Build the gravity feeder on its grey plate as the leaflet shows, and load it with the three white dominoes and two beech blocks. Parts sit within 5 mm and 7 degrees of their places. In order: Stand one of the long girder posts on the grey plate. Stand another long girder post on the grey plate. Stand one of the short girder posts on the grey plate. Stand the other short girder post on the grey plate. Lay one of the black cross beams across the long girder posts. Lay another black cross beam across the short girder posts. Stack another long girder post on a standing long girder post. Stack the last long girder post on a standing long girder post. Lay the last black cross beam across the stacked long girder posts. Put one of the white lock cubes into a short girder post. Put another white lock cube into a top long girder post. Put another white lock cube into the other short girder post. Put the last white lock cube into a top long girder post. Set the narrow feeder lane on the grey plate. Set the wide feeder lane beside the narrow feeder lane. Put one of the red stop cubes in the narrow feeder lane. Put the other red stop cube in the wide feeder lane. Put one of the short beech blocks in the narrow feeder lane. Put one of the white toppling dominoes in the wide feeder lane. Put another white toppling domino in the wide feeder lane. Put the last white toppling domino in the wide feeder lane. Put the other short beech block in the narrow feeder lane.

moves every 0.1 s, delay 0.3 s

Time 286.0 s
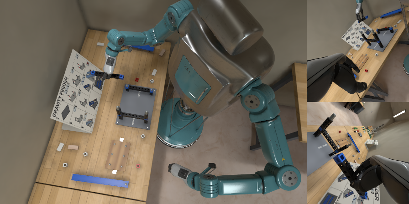C569 R446757389467594504484499401016t516531625i521562625m504563625e512747446 L536756263499600500590500457022t515479624i516427625m506457574e628703258

R499500492500498500500 B500501490
R499500491500498500500 B500501489
R498500489500497500500 B500502488
R498500489500497500500 B500502487
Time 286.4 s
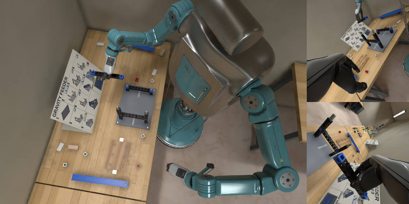C569 R446756389467594504484499401016t516531625i521562625m504563625e512747445 L534756263499600500589500455022t515479624i516427625m506457574e625703257

R498499488500497500500 B500502485
R499500487500497500500 B500502484
R498500486500497500500 B499503483
R498500485500496500500 B499503483
